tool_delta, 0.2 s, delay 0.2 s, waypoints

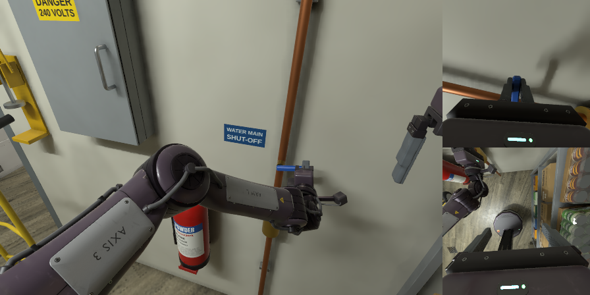R 310 208 247, 0 100 0, 95 0 -33, 110. L 260 437 590, 33 0 94, 18 98 -7, 16. Camera 1503, 0 53 85, 100 0 0

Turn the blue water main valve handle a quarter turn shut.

R500499500500500500500 L495506499501499512484
